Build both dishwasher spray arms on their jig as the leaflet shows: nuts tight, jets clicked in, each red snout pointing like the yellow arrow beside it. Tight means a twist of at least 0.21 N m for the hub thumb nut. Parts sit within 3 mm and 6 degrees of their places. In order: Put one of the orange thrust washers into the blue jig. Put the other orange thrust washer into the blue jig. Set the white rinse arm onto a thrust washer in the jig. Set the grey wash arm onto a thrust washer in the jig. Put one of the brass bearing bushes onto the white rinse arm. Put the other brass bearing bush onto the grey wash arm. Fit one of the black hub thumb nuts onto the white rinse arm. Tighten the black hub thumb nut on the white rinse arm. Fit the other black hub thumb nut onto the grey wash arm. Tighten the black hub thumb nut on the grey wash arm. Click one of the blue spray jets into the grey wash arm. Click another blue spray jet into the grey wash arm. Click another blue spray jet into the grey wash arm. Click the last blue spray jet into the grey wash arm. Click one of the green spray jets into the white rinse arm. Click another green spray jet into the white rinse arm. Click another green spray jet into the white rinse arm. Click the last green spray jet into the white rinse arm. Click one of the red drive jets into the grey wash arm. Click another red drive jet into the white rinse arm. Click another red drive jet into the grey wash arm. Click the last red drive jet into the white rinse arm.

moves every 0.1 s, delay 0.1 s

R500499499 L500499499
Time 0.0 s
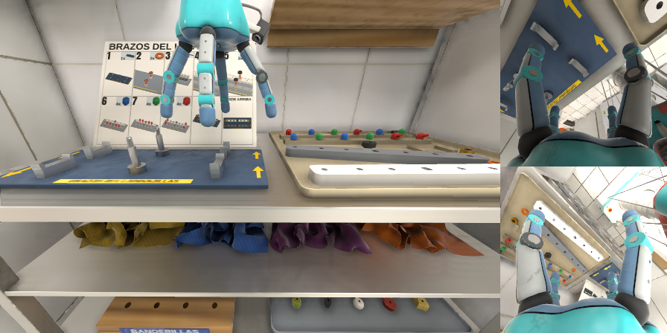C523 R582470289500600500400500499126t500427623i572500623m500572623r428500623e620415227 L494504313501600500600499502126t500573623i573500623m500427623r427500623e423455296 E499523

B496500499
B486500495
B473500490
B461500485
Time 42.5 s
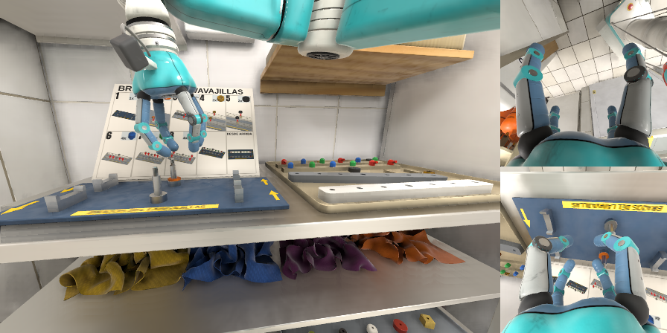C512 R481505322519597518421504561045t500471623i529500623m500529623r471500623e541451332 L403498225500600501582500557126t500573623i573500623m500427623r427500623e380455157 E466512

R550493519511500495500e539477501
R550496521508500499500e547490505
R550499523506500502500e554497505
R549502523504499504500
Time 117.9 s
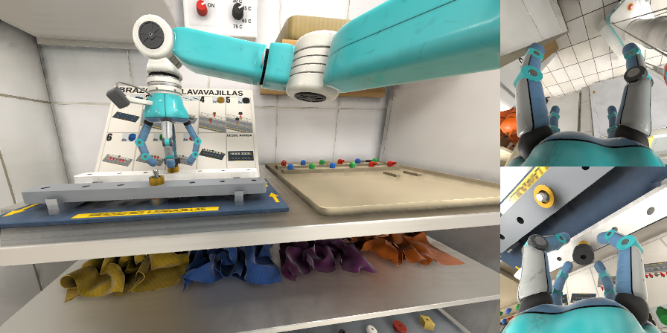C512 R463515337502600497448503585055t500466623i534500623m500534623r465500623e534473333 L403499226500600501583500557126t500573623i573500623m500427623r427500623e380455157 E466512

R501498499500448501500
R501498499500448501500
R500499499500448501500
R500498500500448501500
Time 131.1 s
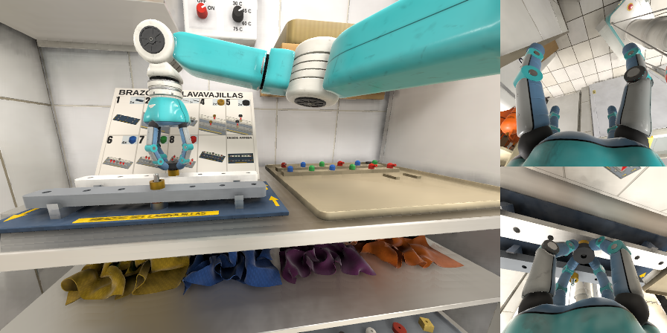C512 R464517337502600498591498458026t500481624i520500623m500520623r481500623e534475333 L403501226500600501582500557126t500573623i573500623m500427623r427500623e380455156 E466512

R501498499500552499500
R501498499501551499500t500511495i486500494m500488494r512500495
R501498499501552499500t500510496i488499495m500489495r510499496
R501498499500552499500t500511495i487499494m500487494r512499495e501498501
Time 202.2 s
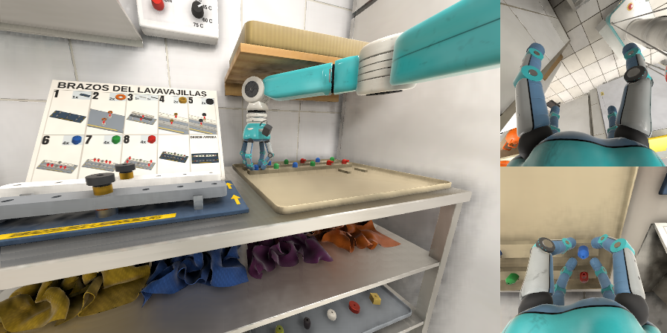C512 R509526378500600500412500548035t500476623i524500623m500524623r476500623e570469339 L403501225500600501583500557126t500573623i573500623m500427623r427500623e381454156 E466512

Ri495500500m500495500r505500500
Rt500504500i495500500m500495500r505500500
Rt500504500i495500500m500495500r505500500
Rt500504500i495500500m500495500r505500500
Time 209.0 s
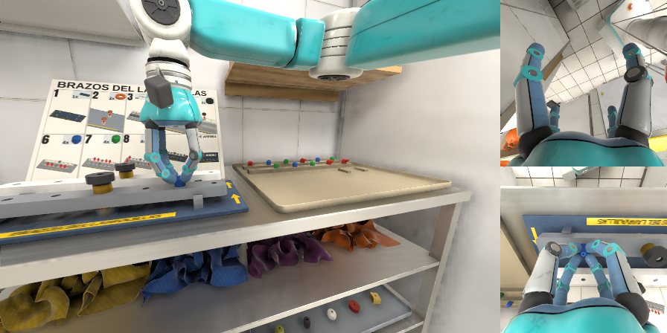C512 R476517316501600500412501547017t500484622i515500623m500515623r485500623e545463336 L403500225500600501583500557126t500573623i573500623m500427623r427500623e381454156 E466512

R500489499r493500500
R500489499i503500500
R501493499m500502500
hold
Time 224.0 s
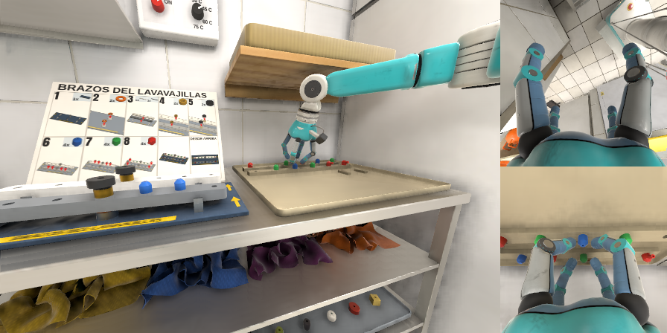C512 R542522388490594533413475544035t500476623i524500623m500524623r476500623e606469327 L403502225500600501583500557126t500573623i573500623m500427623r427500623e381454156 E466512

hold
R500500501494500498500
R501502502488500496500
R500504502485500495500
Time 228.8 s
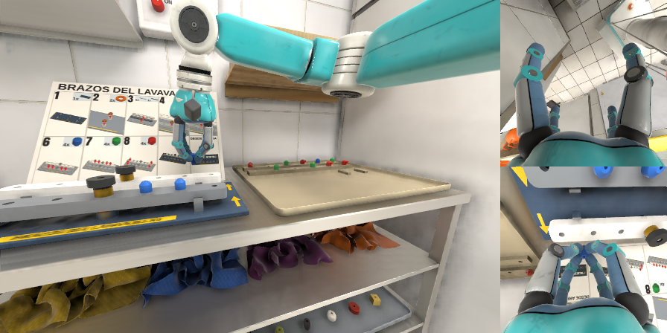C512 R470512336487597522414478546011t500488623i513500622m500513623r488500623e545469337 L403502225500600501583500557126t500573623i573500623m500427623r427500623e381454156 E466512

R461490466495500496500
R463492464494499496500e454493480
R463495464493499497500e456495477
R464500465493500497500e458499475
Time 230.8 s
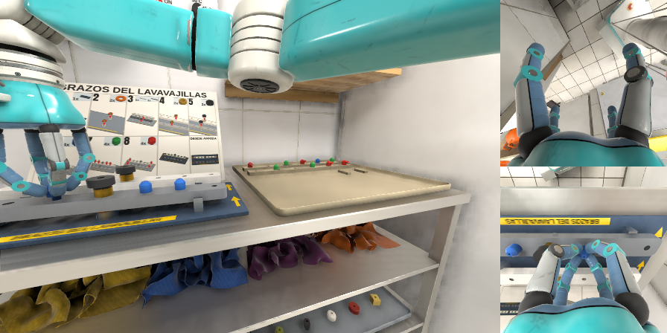C512 R437519305500600500412500547011t500488623i513500622m500513623r488500623e509473316 L403502225500600501583500557126t500573623i573500623m500427623r427500623e381454156 E466512

hold
hold
R501502499
R501505499
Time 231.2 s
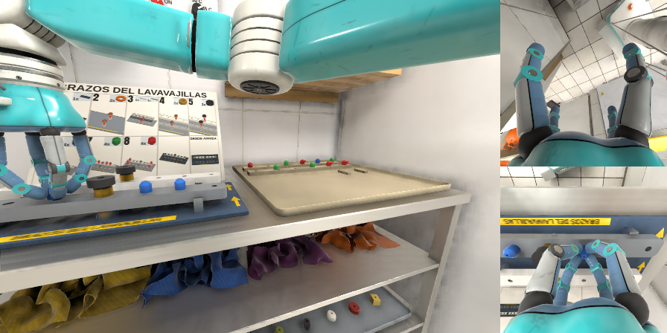C512 R437520305500600500412500547011t500488623i513500622m500513623r488500623e509473316 L403502225500600501583500557126t500573623i573500623m500427623r427500623e381454156 E466512

R500504500
R500503500500500499500t500508496i489500495m500487494r511500495
R501501500t500503498i496500498m500496498r504500498
R501499500t500499500i501500500m500501500r499500500
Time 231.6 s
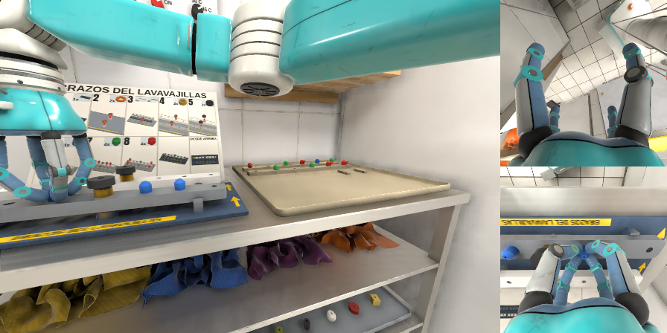C512 R437520305500600500412500547011t500488623i513500622m500513623r488500623e509473316 L403502225500600501582500557126t500573623i573500623m500427623r427500623e381454156 E466512

R501497500t500498500i502500500m500502500r498500500
R500496499t500499500m500501500r499500500
R500495499
R501494499
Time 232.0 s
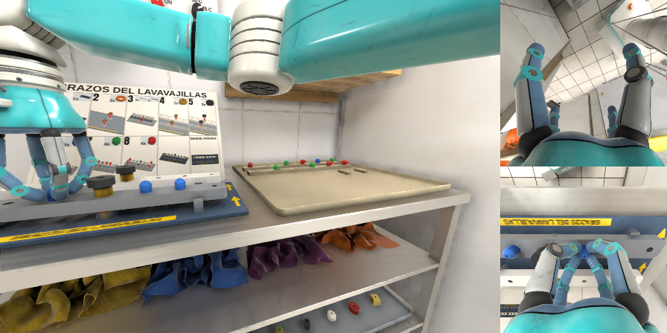C512 R437520305500600500412500548016t500486623i515500623m500515624r486500623e509473316 L403502225500600501583500556126t500573623i573500623m500427623r427500623e381454156 E466512

Ri499500500
Ri498500500r501500500
R500498500
hold
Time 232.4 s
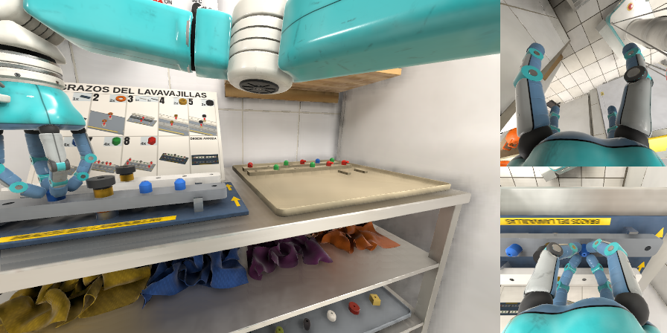C512 R437519305500600500412500547016t500486623i514500623m500515624r486500623e509472316 L403502225500600501583500557126t500573623i573500623m500427623r427500623e381454156 E466512

R501496499t500496500i503500500m500503500r497500500
R501490499t500489500i511500500m500509500r490500500
R502484500t500490500r490500500
R508481503500499501500
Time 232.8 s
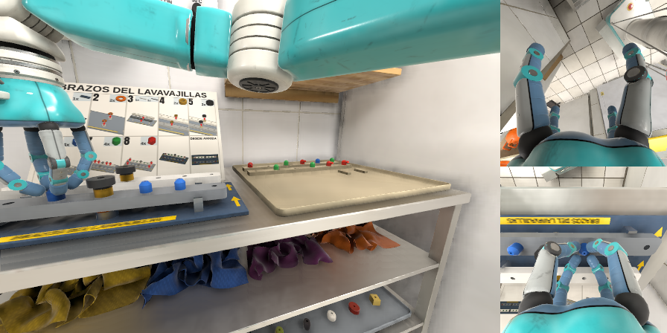C512 R438517305500600500412500547027t500480623i519500623m500520624r481500623e509471316 L403502225500600501583500557126t500573623i573500623m500427623r427500623e381454156 E466512

R516481507501497503500i503500500
R527486514501495505500m500501499
R537493520502494507500e546500534
R543499524503494508500
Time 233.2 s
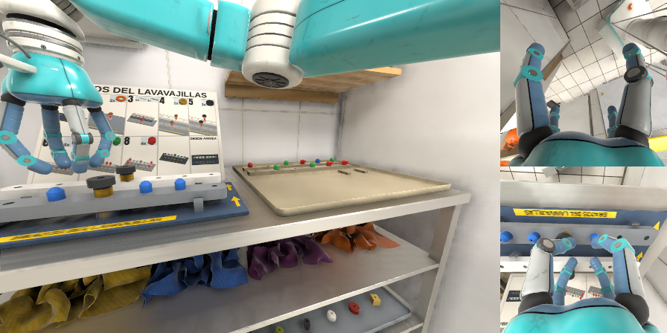C512 R446510310494600501410494543035t500476623i524500623m500524623r476500623e522469326 L403502225500600501583500556126t500573623i573500623m500427623r427500623e381454156 E466512

R546503525503494508500
R545506526504493508500
R544507527504494508500
R543507527505495507500
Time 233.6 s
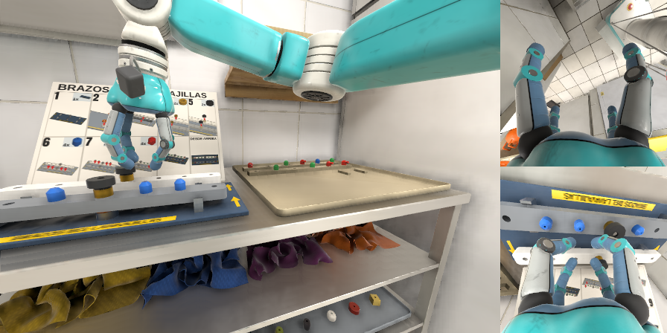C512 R465513322481598506408480533035t500476623i524500623m500524623r476500623e548474338 L403502225500600501583500557126t500573623i573500623m500427623r427500623e381454156 E466512

R542507528505495506500
R542507530505495506500
R541507531506496506500
R540507532507496505500e555500494
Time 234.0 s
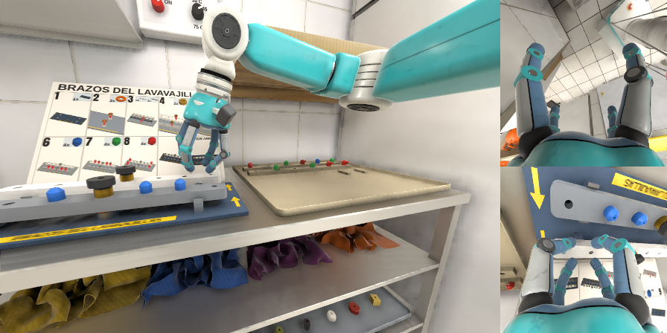C512 R484517335470595512408468524035t500476623i524500623m500524623r476500623e573477339 L403502225500600501582500557126t500573623i573500623m500427623r427500623e381454156 E466512

R539506533506496504500
R539505535506496503500
R537503536507496503500
R537502537507496503500
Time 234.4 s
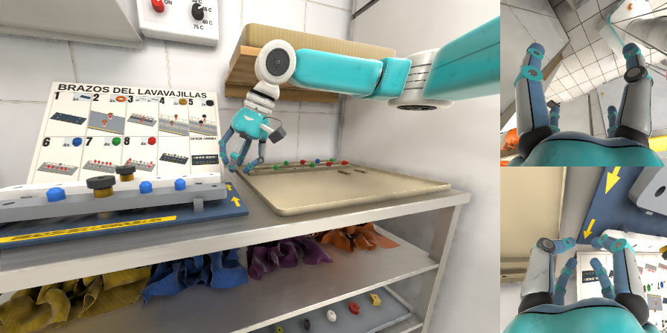C512 R498520348464592518409461516035t500476623i524500623m500524623r476500623e590477336 L403502225500600501582500557126t500573623i573500623m500427623r427500623e381454156 E466512

R536501537507496502500
R536500538507497500500
R535498538507498500500
R536497538507499500500
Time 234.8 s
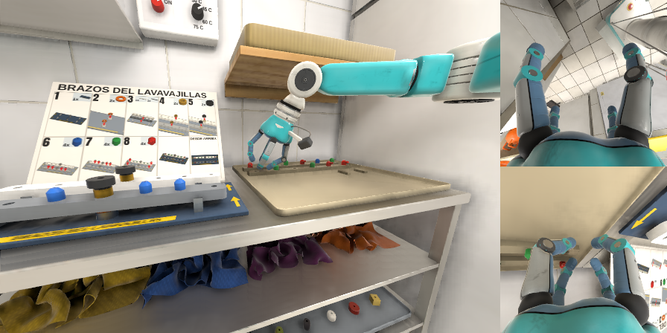C512 R514521365461589525410458507035t500476623i524500623m500524623r476500623e604474329 L403502225500600501583500557126t500573623i573500623m500427623r427500623e381454156 E466512

R537496537506502499500
R537496535506505499500
R537495534506507499500e512490490
R539496533506511498500
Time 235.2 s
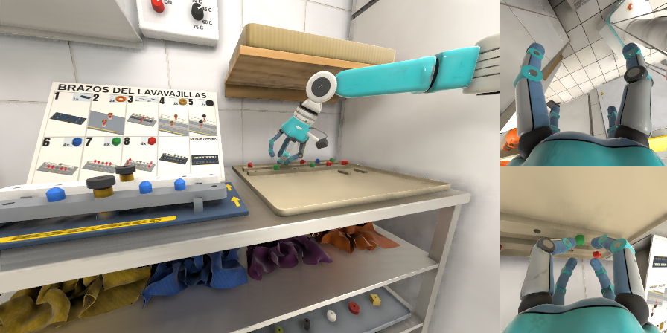C512 R532520383463586535409458506035t500476623i524500623m500524623r476500623e613470323 L403502225500600501583500557126t500573623i573500623m500427623r427500623e381454156 E466512

R540495531506513499500
R540497530504514499500
R541497530502515498500
R540499529498514497500
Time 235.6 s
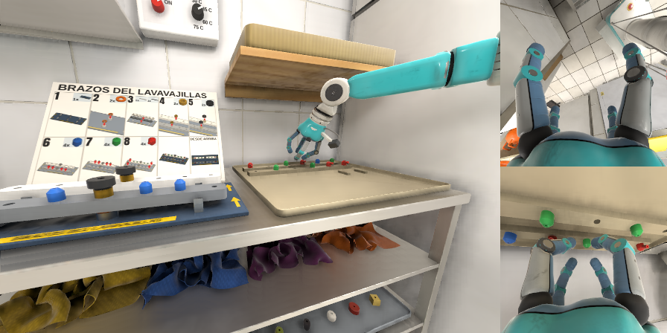C512 R550519398473584547411459520035t500476623i524500623m500524623r476500623e615469321 L403502225500600501583500557126t500573623i573500623m500427623r427500623e381455156 E466512

R539501529494513495500
R534502526490510493500
R529503523488507493500
R520503516488504494500
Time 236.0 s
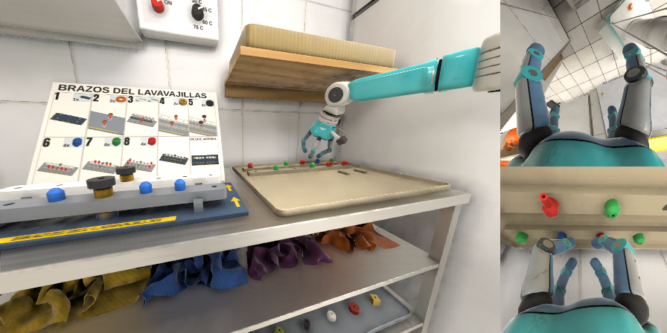C512 R566520410488590541413470540035t500476623i524500623m500524623r476500623e608473326 L403502225500600501583500557126t500573623i573500623m500427623r427500623e381455156 E466512

R514502510490502494500
R508500505495501496500
R502499501499501499500
hold
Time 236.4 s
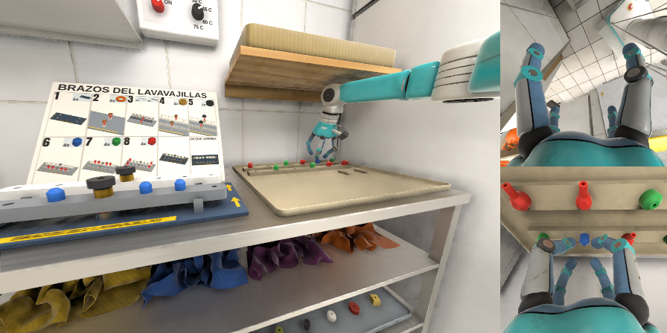C512 R571522413494595530413481545035t500476623i524500623m500524623r476500623e602474330 L403502225500600501583500557126t500573623i573500623m500427623r427500623e381454156 E466512

hold
R500501500496500499500
R500503500491500497500
R499506500489500497500
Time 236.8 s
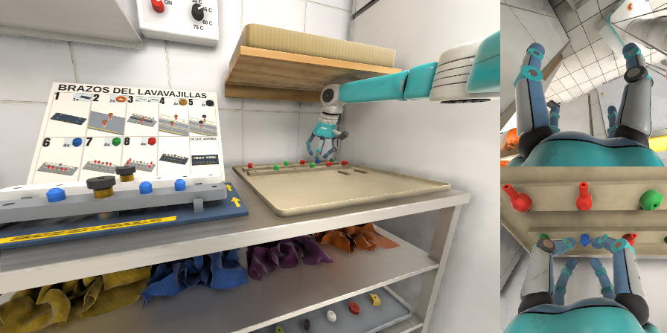C512 R571523413496596526413484546035t500476623i524500623m500524623r476500623e598475332 L403502225500600501583500556126t500573623i573500623m500427623r427500623e381455156 E466512

R499507499490500497500
R500508499492500497500
R500507499494500498500
hold
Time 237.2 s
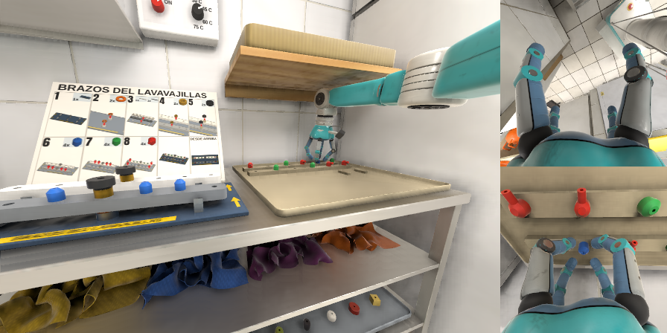C512 R571527413500599512412494548035t500476623i524500623m500524623r476500623e588477336 L403502225500600501583500556126t500573623i573500623m500427623r427500623e381455156 E466512

R500499500
hold
Rt500505500i496500500m500496500r505500500
hold
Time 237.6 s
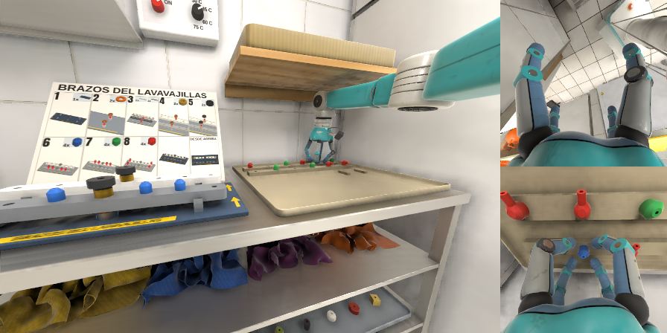C512 R571527413500599511412495548035t500476623i524500623m500524623r476500623e587477336 L403502225500600501583500557126t500573623i573500623m500427623r427500623e381455156 E466512

Rt500505500i496500500m500496500r505500500
Rt500505500i496500500m500496500r505500500
Rt500505500i496500500m500496500r505500500
Rt500505500i496500500m500496500r505500500
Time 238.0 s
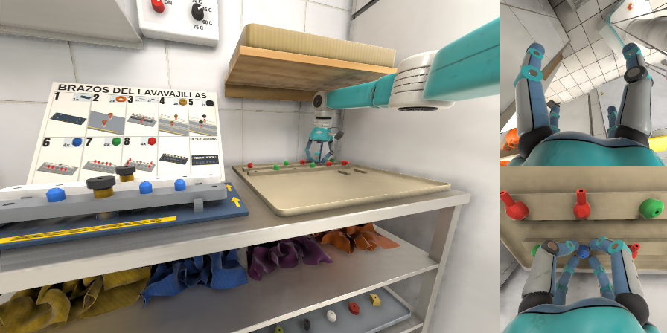C512 R571527413500599511412495548023t500483623i519500623m500519623r482500623e587477336 L403502225500600501582500557126t500573623i573500623m500427623r427500623e381455156 E466512

Rt500505500i495500500m500496500r505500500
Rt500505500i495500500m500496500r505500500
Ri495500500m500495500r506500500
Rt500500499i495500500m500495500r501500499
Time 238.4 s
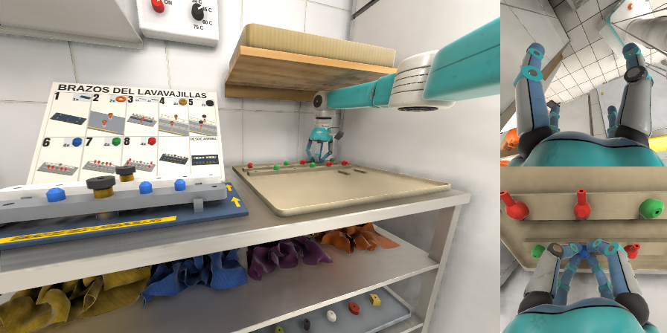C512 R571527413500599511412495548014t500488624i514500623m500515623r486500624e587477336 L403502225500600501583500557126t500573623i573500623m500427623r427500623e381455156 E466512

Rt500505498i495500498m500495498r507500497
Rt500510494i488500493m500489493r514500492
Rt500512494i486500492m500487492r516500491
Ri487500492
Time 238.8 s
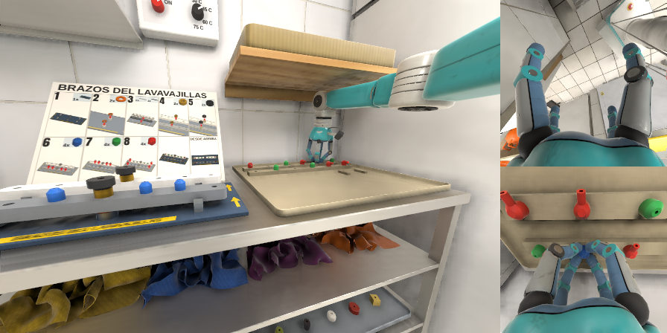C512 R571527413500599511412495548012t500489623i513500623m500514623r487500624e587477336 L403502225500600501583500557126t500573623i573500623m500427623r427500623e381454156 E466512

hold
R500495499
R500490499
R500488499503500502500
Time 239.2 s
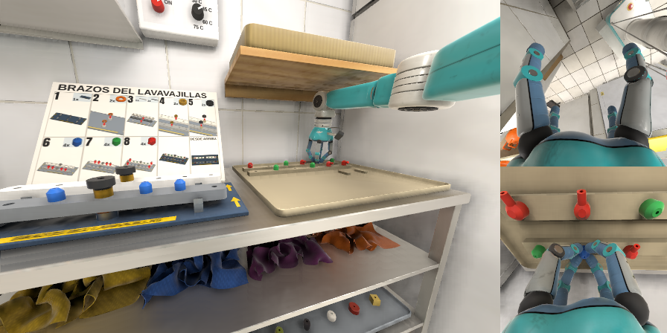C512 R571527413500599511412495548012t500489623i513500623m500514623r488500623e587477336 L403502225500600501583500557126t500573623i573500623m500427623r427500623e381454156 E466512

R500490498508500507500
R500493495512499510500
R497493491514497511500i486500492m500486492r516500491e545493479 Le500501500
R490492485514495511500t500510495i487500493m500487493r515500492
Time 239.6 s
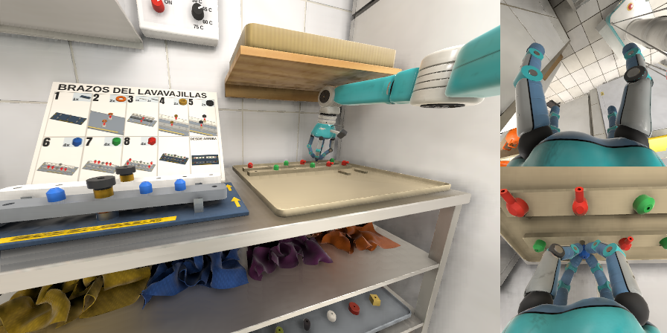C512 R571524412492597522413482546012t500489623i513500623m500514623r488500623e598476332 L403502225500600501583500557126t500573623i573500623m500427623r427500623e381454156 E466512

R485492479513494510500i486500493
R479492473512493509500t500512493i485500491m500485492r518500490
R472493466511491507500t500514493i483500490m500483491r519500489
R467493461508491505500t500512493i485499491m500485492r517499490
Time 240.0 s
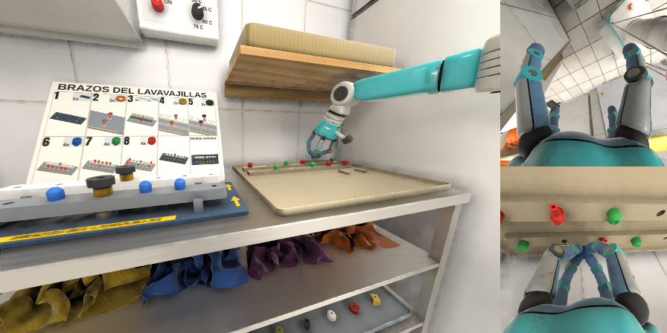C512 R562520403474587541414460531011t500489623i512500622m500513622r488500623e617468319 L403502225500600500583500557126t500573623i573500623m500427623r427500623e381454156 E466512

R465494460506492503500t500511495i487499493m500487493r516499492
R464495460503493501500t500510495r515499492
R463495461500495499500
R462495462498497498500m500488494r515499492
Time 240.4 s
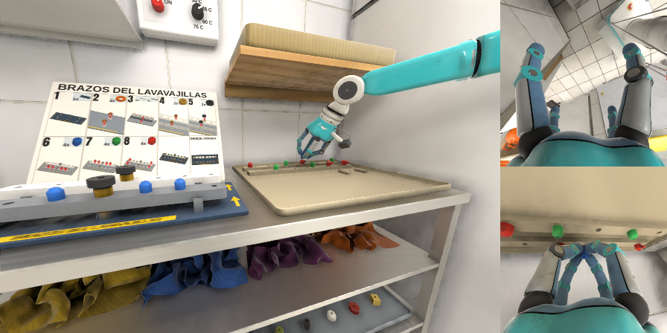C512 R547518385466583544412455518011t500489623i512500622m500513622r488500623e619465316 L403502225500600501582500557126t500573623i573500623m500427623r427500623e381454156 E466512

R461495463497499498500
R460495464496502497500
R459495466494503497500e472512524
R458495467494504497500
